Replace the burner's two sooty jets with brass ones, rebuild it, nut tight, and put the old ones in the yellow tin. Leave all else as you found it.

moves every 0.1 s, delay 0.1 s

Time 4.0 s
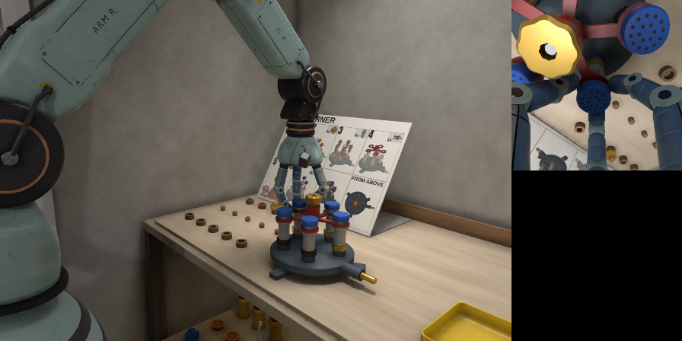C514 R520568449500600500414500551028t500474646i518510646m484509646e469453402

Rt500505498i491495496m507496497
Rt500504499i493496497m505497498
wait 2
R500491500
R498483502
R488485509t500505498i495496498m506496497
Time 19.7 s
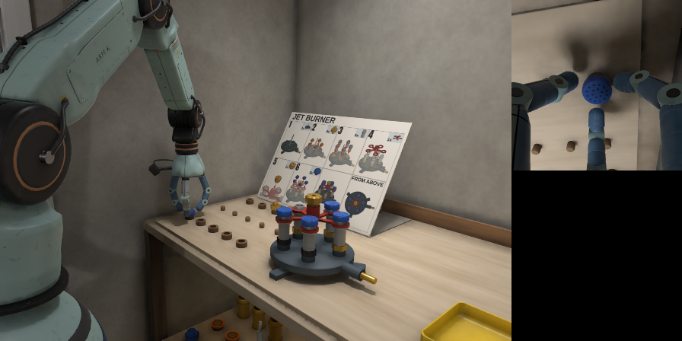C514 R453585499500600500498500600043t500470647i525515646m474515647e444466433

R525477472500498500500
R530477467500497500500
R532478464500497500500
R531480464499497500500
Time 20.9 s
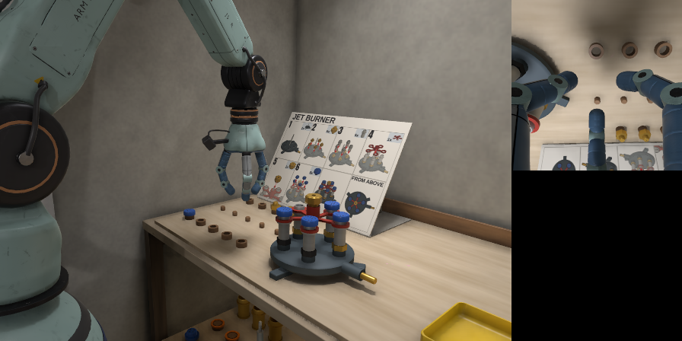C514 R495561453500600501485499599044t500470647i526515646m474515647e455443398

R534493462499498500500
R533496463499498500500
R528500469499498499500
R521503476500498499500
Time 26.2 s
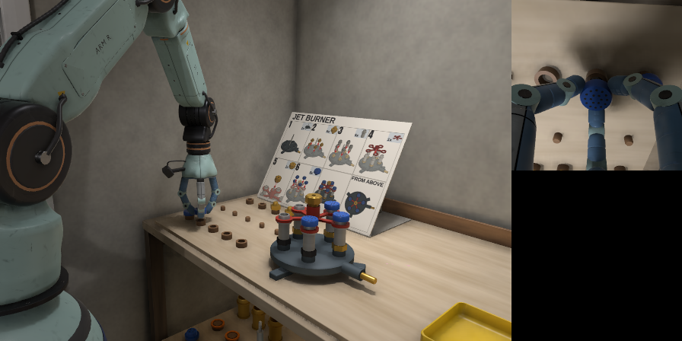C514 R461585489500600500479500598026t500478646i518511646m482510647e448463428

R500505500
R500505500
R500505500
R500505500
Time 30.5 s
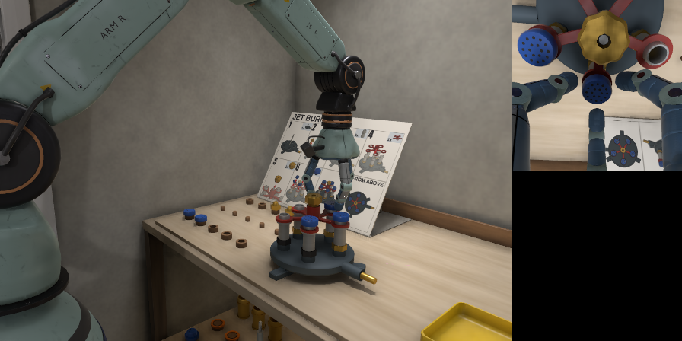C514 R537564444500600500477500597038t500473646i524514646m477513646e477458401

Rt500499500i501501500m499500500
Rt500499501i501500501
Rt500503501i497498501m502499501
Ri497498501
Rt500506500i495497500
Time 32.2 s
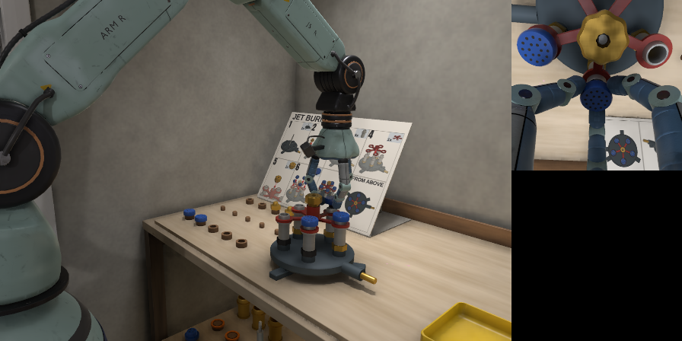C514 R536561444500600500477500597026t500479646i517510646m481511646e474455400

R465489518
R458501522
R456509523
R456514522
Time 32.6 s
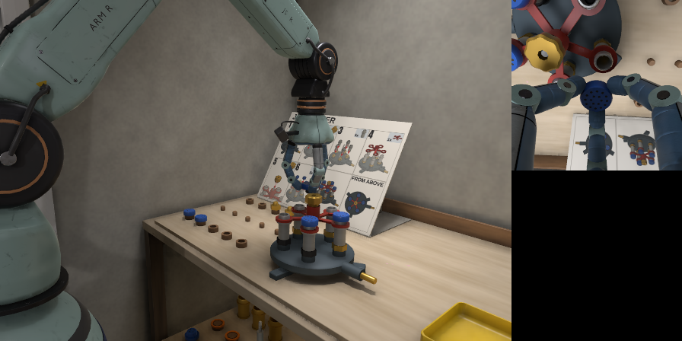C514 R521558453500600500477500597026t500479646i517510646m481512646e465451402

R457518522
R458520522
R459522521
R459523521
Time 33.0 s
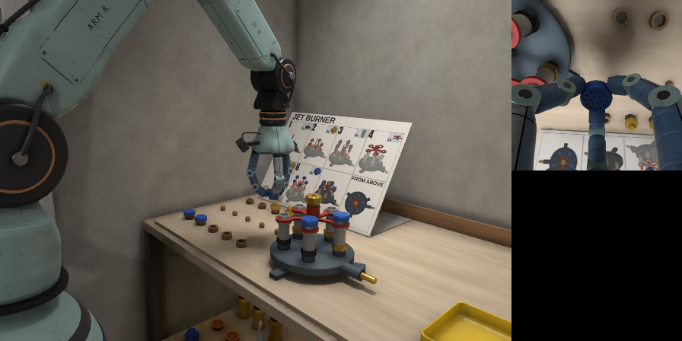C514 R502566462500600500477500597026t500479646i517510646m481512646e460451407

R459524521500500500500
R460524521
R461524520m514491493
R461524519
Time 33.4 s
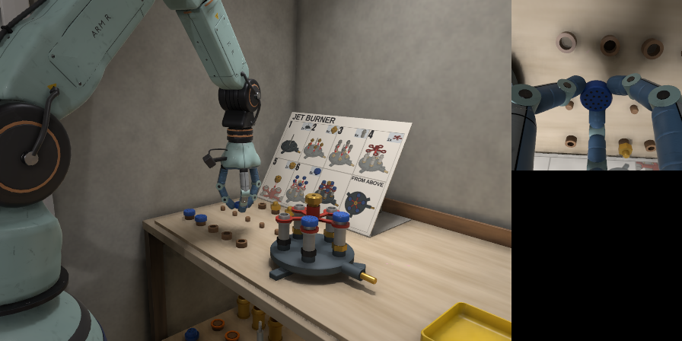C514 R484576471501600500477500597026t500479646i517510646m481512646e456455416

R466521517
R475515513
R486508507
hold
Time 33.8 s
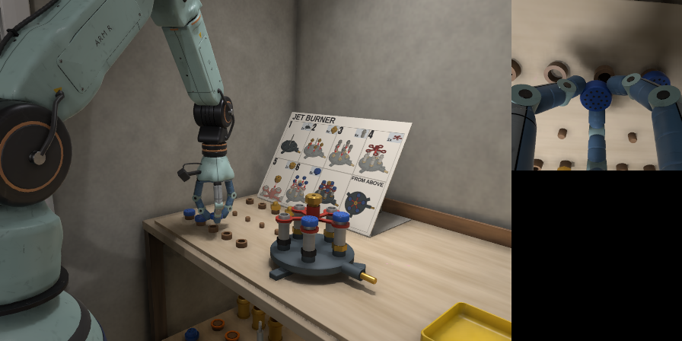C514 R471585478500600500477500597026t500479646i517510646m481511646e452459422

hold
hold
R500500501
R500501501
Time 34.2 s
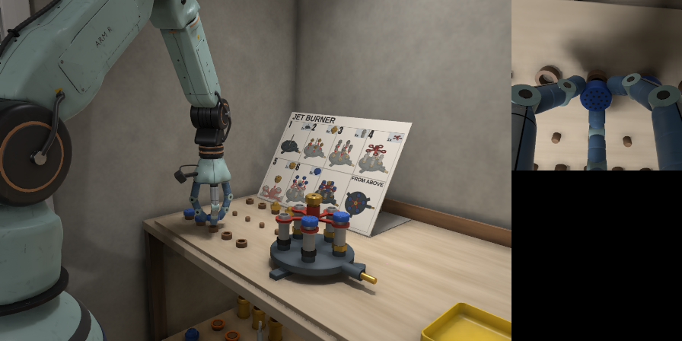C514 R470585478500600500477500597026t500479646i517510646m481511646e453459422

R500503500
R500504500
R500505500
R499505500
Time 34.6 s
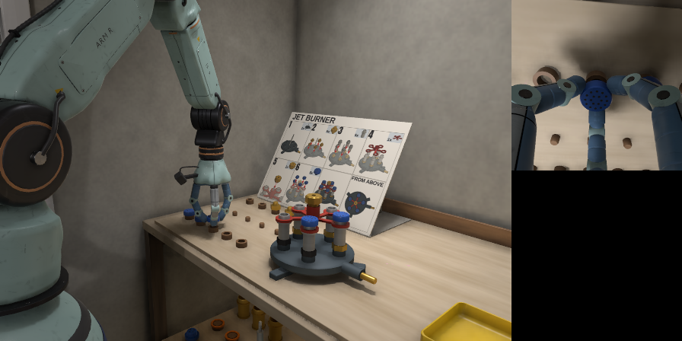C514 R470586478500600500477500597026t500479646i517510646m481511646e453459423

R500505500
R500504500
R500504500
R500504500m514490493
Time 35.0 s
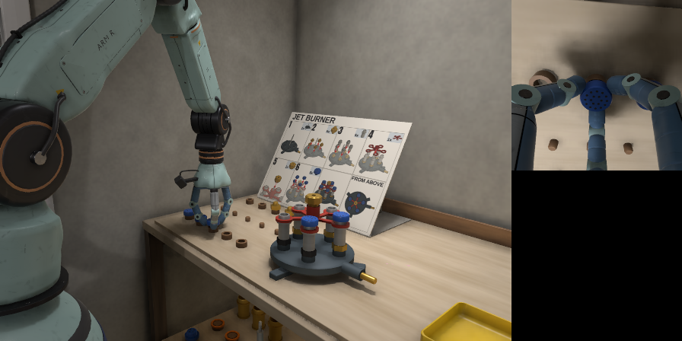C514 R470588478500600500477500597026t500479646i517510646m481511646e453461424

R500504500
R500503500
hold
hold
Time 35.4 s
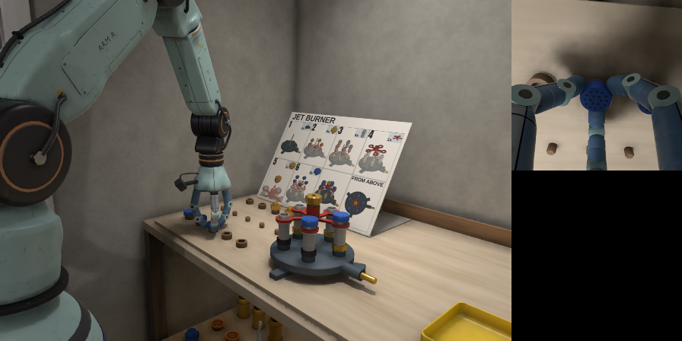C514 R470590478500600500477500597026t500479646i517510646m481511646e453461424

R500500500t500505498i493496497m507495497
Rt500499500i499500500m501500500
R500499500t500498500i502501500m498501500
R500497500t500496500i504502500m497502500
R500493500t500493500i507504500m494503500
R501487499m495503500
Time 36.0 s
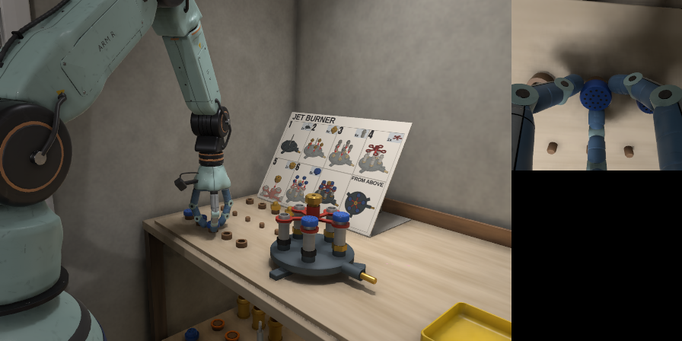C514 R470589478500600500477500597033t500475647i520511647m478513647e453460423

R507479492t500497500m497502500
R515472484500501500500
R522466476
R526465471500501500500
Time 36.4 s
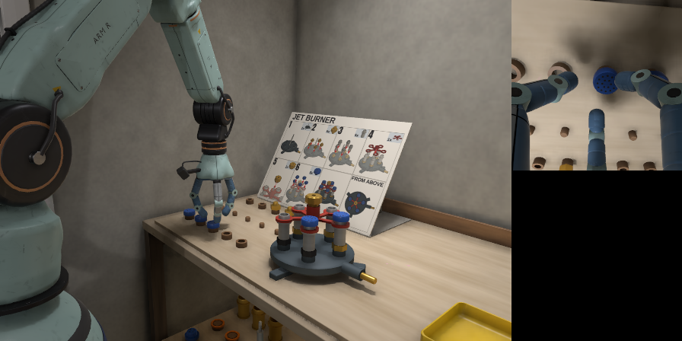C514 R475578473500600501478499598043t500471647i525514647m474515647e453453414

R528466469
R529467468499502500500
R529470467
R530470466499501500500
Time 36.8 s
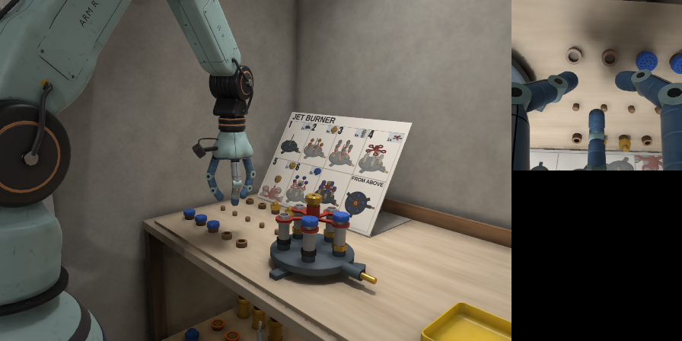C514 R487564460500600501480499598043t500471647i525515647m474515647e453444401

R531472466499501500500
R532473465499502500500
R533476464
R534480463499501500500
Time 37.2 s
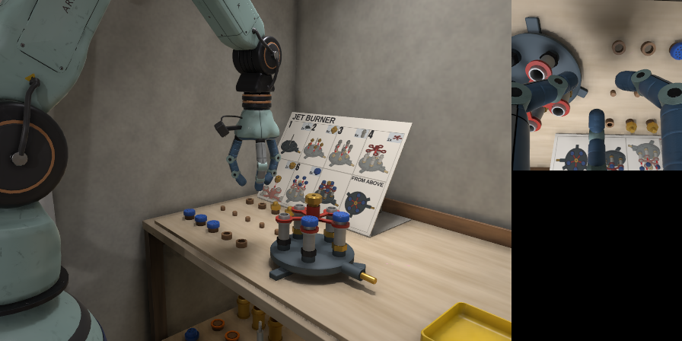C514 R501551444500600501482499598043t500471647i525515647m474515647e453439390

R535485462499501500500
R534493462500502500500
R532510465
R527525471499501499500
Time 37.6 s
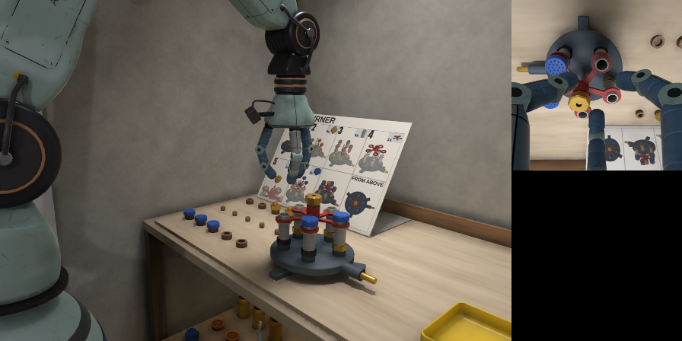C514 R516546428499600501484499599043t500471647i525515647m474515647e457439385

R517532481
R507531492
R502519498
hold
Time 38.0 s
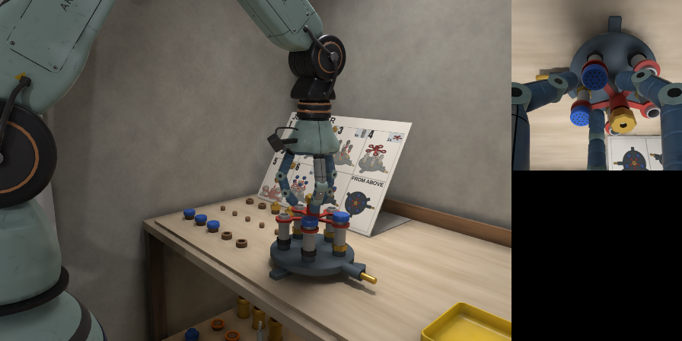C514 R523559421500600500484500599043t500471647i525515647m474515647e463443387

R500501500
hold
R500500500
hold
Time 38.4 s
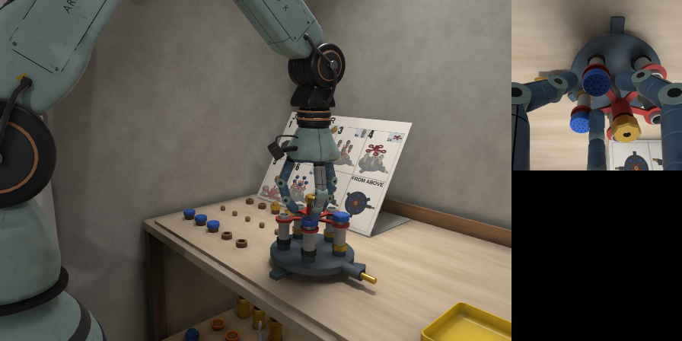C514 R523560421500600500484500599043t500471647i525515647m474515647e463443388

R499503500
R499509500
R500513500t500502499i497498499m503498499
R500513500t500506498i492496497m507496497
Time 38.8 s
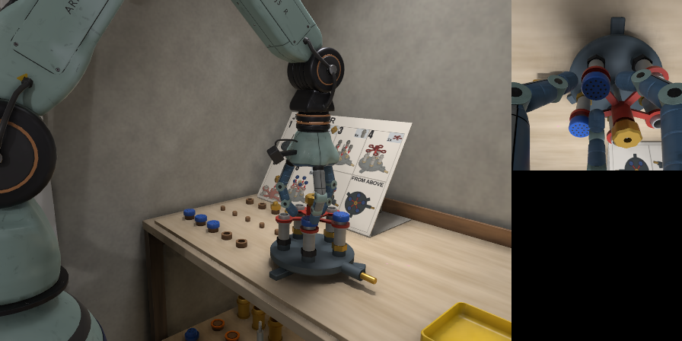C514 R523563421500600500484500599042t500471646i525514647m475515646e465444388

R500509500t500502499i497499499m502499499
R499504500t500504499i494497498m506497498
Rt500499501i500500501m500500501
R500500500t500504500i495497499m505497499
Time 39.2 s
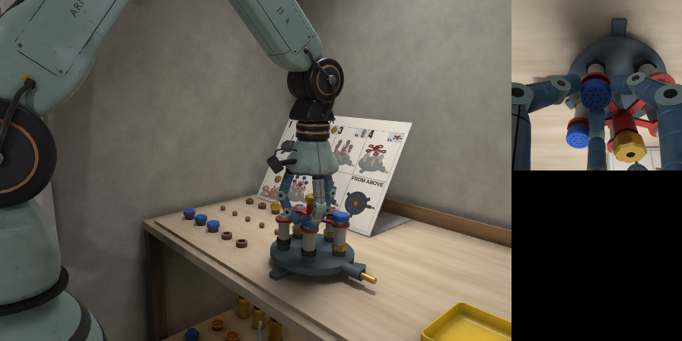C514 R522565421500600500484500599032t500475646i519511645m480512645e466445389

Rt500506498i493495497m507496497
Rt500509497i489493495m511494496
hold
Rt500509497m510494496
Ri490495496
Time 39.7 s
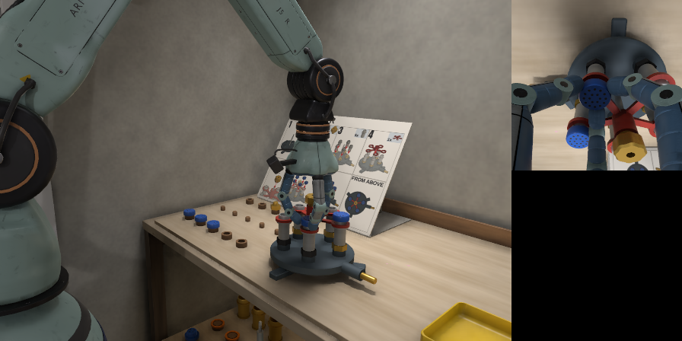C514 R522566421500600500484500599027t500477645i517510645m482511645e466445389

Rt500508497
hold
hold
R500491500
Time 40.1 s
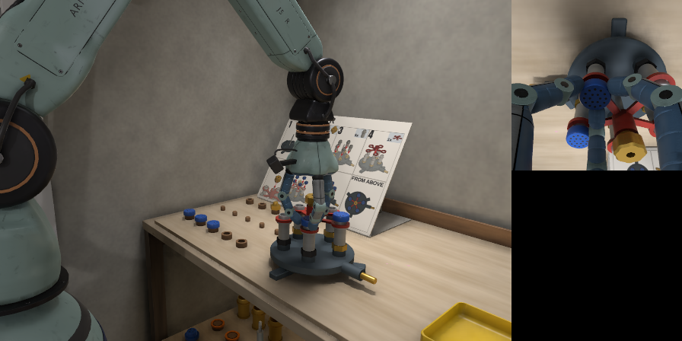C514 R522566421500600500484500599027t500477645i517510645m481511645e466445389

R500481501
R496473504
R491470510
R482475520
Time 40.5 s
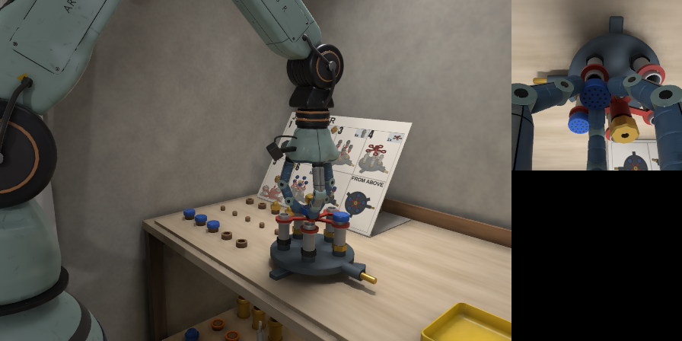C514 R521557422500600500484500599027t500477645i517510645m481511645e460441387

R474485530
R470500534500499500500
R470513534
R470522533500499501500
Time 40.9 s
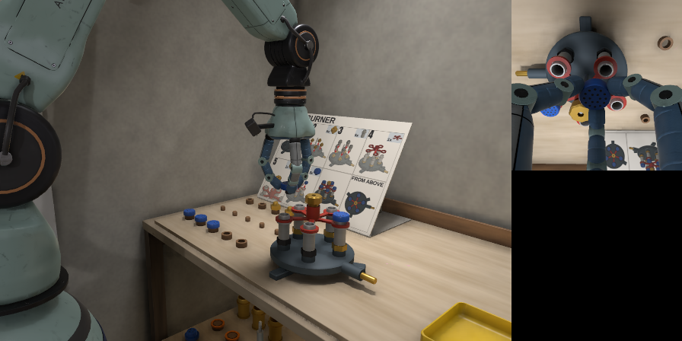C514 R510553435501600500483500599027t500477645i517510645m481511645e455440390

R471526531
R473528530
R473529529501499500500
R474530528
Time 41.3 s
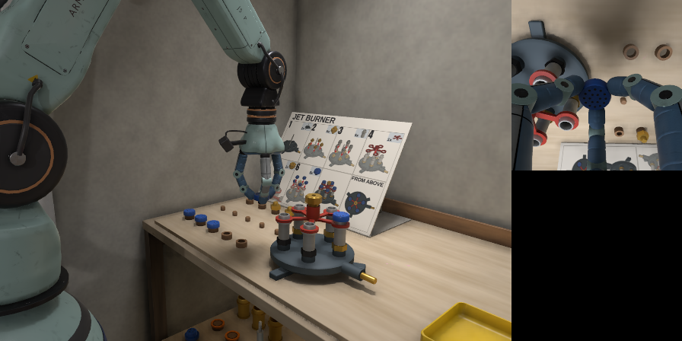C514 R497564448500600499483501598027t500477645i517510645m481511645e457445400

R475531528501499500500
R475531528
R475530527
R478525523
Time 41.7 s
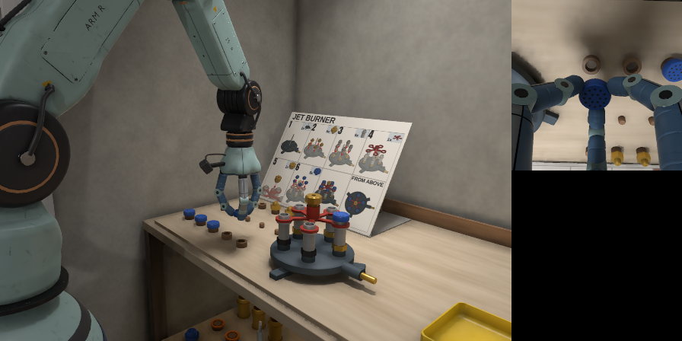C514 R486578461500600500482500598027t500477645i517510645m481511645e457452411

R483518518500499500500
R492509510
R498503503
hold
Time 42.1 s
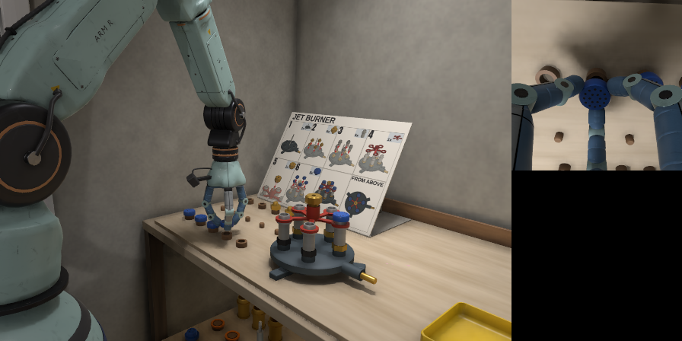C514 R480585467501600499481501598027t500477645i517510645m481511645e457456417

hold
hold
R499501500
R499503500
R499504499
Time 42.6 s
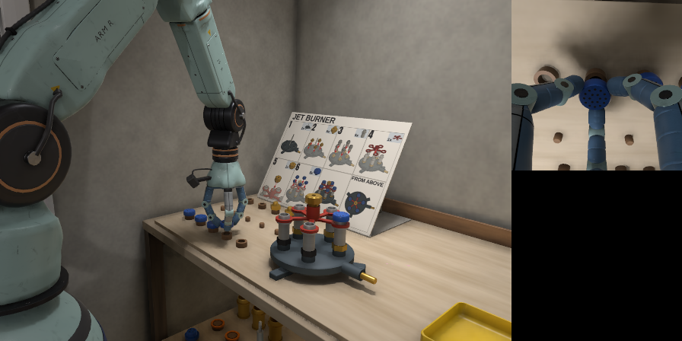C514 R480585467500600500481500598027t500477645i517510645m481511645e457456417

R500504500
R500504500
R500505500
R500505500
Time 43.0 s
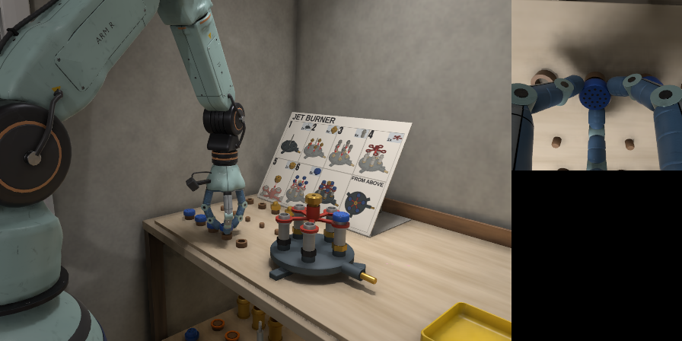C514 R479587467500600500481500598027t500477645i517510645m481511645e457457418

R500504500
R500504500
R500504500
R500503500
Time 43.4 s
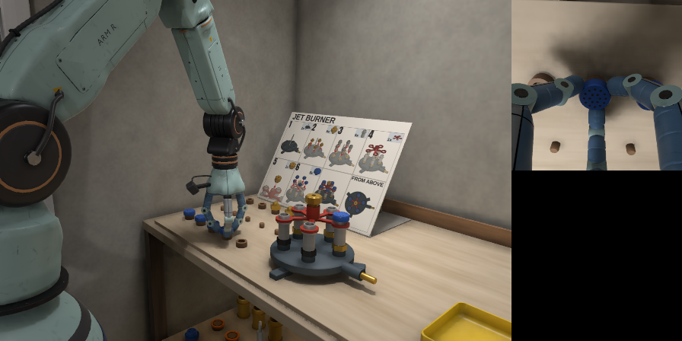C514 R479589467500600500481500598027t500477645i517510645m481511645e458458419

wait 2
R500500500t500504499i495497498m506497498
Rt500499500i499500500m501500500
R500499500t500498500i502501500m498501500
R500498500t500496500i503502500m497502500
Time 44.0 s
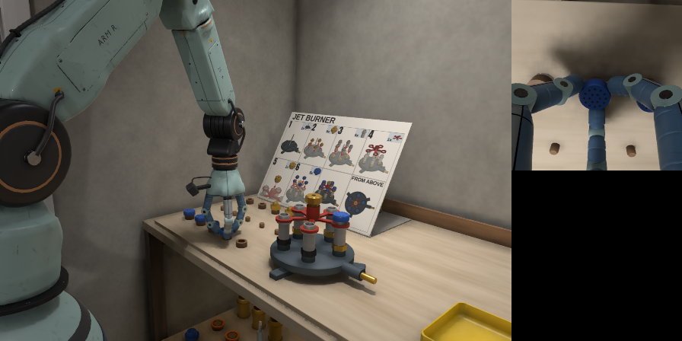C514 R479589467500600500481500598030t500476646i518511645m480512645e458458419

R500493500
R501487499i504502500m498501500
R508479494500499500500i504502501m497501501
R516472489500497500500t500498501i504502501m497501501
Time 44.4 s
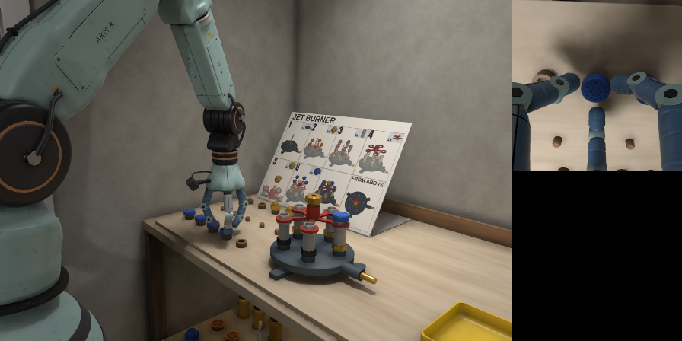C514 R481583466500600500480500598037t500473646i522513645m478513645e457455415

R523468484500495501500m497501501
R529466481500494501500i502501501m498501501
R532466478500494500500
R533467477500493500500
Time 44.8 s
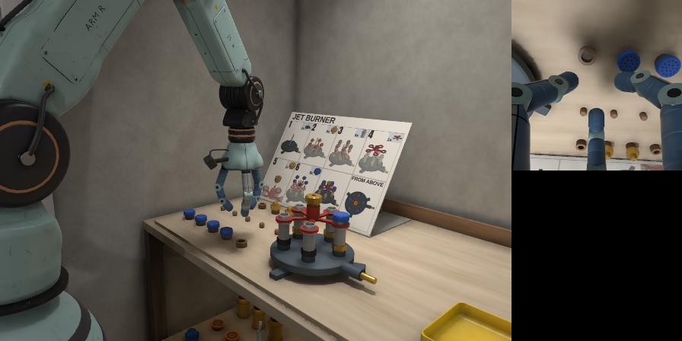C514 R493569458500600501472499596042t500471647i525514647m475514647e457448404

R533469477499493500500i501500500
R535470476499493500500
R536471476500493500500
R536473475500494500500
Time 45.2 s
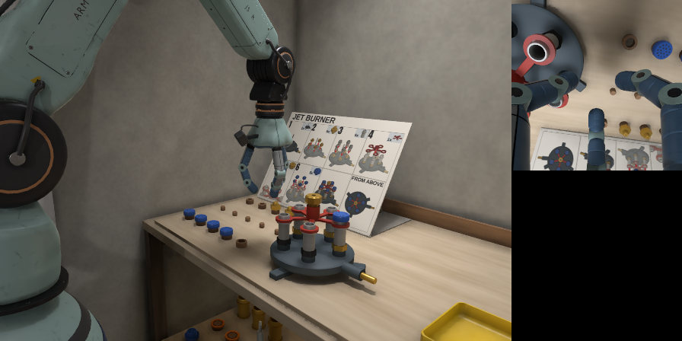C514 R508555448499600501462499592042t500471647i526514647m475514647e458444396

R537476475499494500500
R539480474499493499500
R540486473500493499500
R540494472500494500500
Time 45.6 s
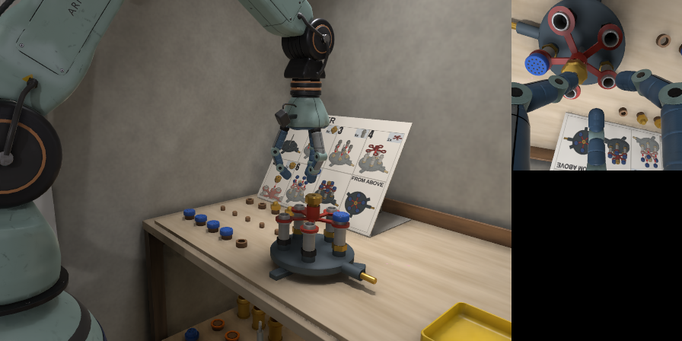C514 R525546436500600501452499588042t500471647i526514647m475514647e462444391

R536511475499494500500
R529526480499494500500
R518532488500495499500
R507529495500497499500
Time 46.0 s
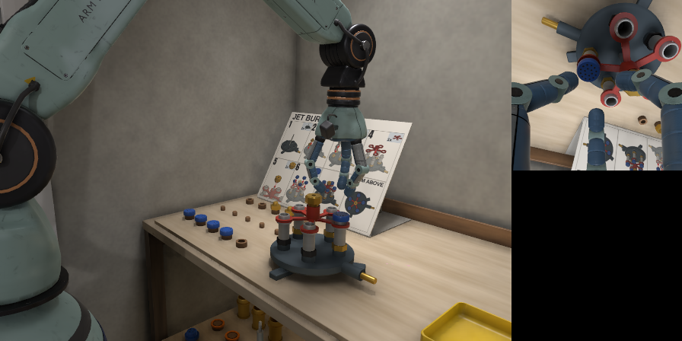C514 R538555427499600500445499584042t500471647i526515647m475514647e472450391

R501518499
hold
hold
hold
R500506499
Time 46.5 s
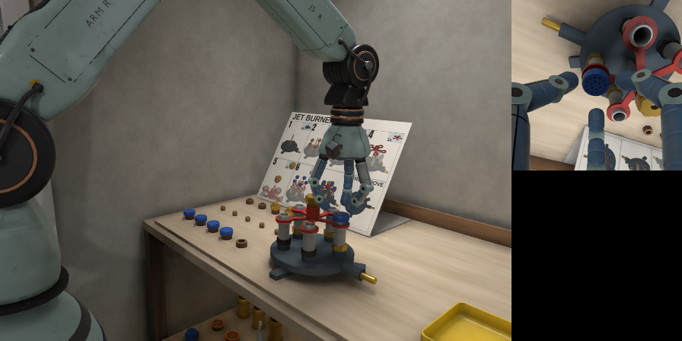C514 R538559427500600500444500583042t500471647i526515647m475514647e474451392

R500512499t500501500i499500500m501500500
R500514500t500504499i495497498m506497498
R500512500t500502500i497499500m502499500
R500507500t500504499i495497499m505497499
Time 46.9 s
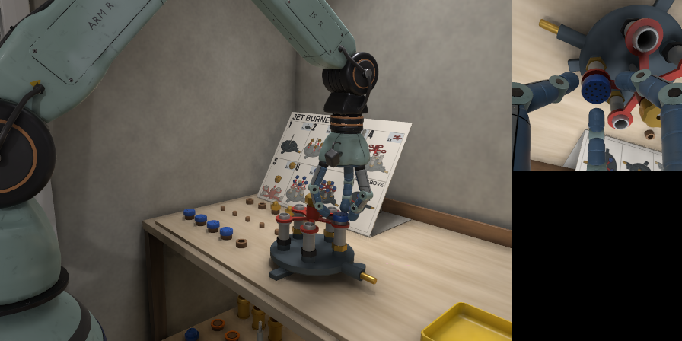C514 R538564427500600500444500583037t500473646i523513646m477513646e476453393

Rt500499500i501501500m499501500
R500501500t500499500i501501500m499501500
Rt500503501i497498501m503498501
Ri497498501m503498501
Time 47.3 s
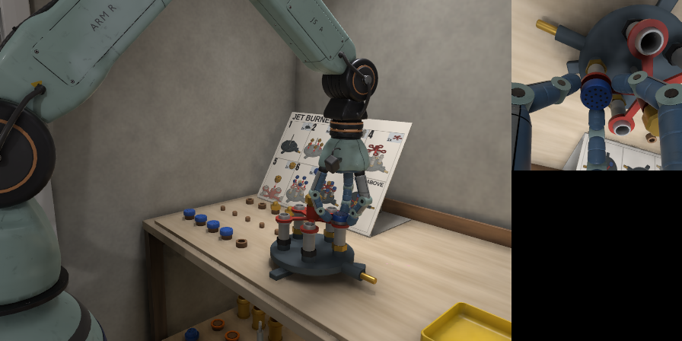C514 R538566427500600500444500583036t500474646i522513646m478513646e476453393

Rt500505500i497498500m504498500
Rt500506500i495497500m505497500
Rt500501500m501499500
Rt500503498i497498498m504497498
R500500500t500507496i492495495m510494495
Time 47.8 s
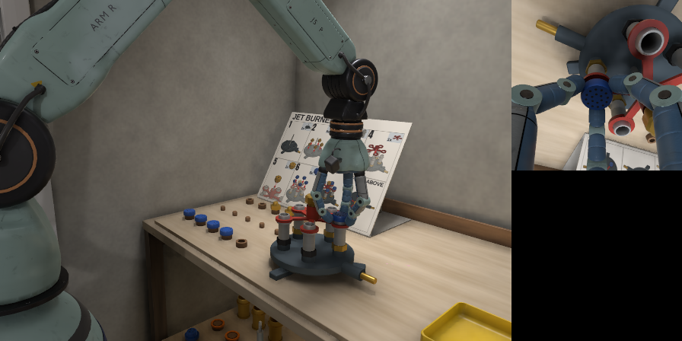C514 R538565427500600500444500583029t500477648i519511648m480512648e476453393

Rt500509496i491495495m511494494
hold
R500498500m510494495
R500491500
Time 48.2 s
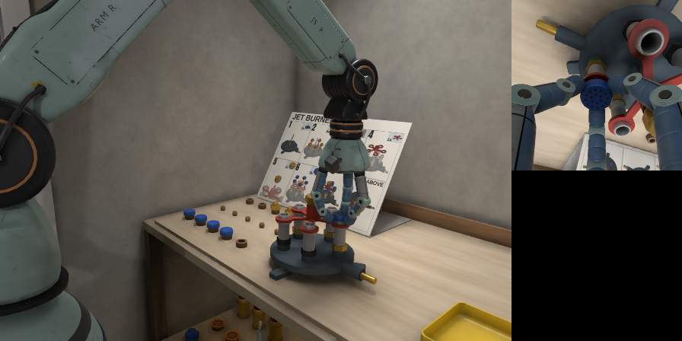C514 R538565427500600500444500583027t500478646i518511646m481511646e476453393

R499482500
R496473502
R491469506
R479472513t500510496i489494495m512492494
